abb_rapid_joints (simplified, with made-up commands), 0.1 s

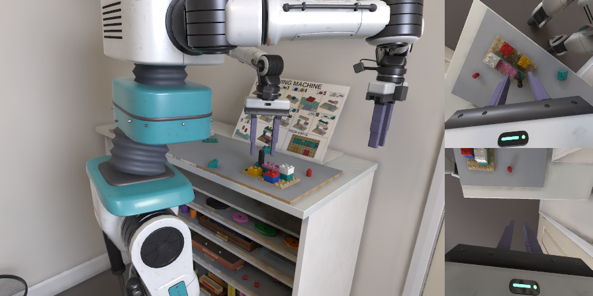R joints 95 33 -102 68 -82 83 -65, 576 -242 153, -1 0 -100, 99 17 -1, 26. L joints 86 12 -102 102 -96 78 -30, 368 -7 80, 0 0 -100, -86 52 0, 50. Torso joints 403. Base. Camera -243 -771 395, 50 81 -30, 86 -51 5
T_ROB_R: MoveAbsJ [95.0,33.0,-102.1,68.1,-82.2,83.1,-65.5], v10, fine, tool0;
T_ROB_R: g_MoveTo 26.4;
T_ROB_L: MoveAbsJ [86.4,12.0,-102.4,102.4,-96.3,78.0,-29.6], v10, fine, tool0;
T_ROB_L: g_MoveTo 50.4;
Set_torso [402.9];
Set_base [0.0,0.0,0.0];

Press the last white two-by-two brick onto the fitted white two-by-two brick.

T_ROB_L: MoveAbsJ [88.3,13.3,-100.8,104.4,-94.4,79.6,-28.9], v150, fine, tool0;
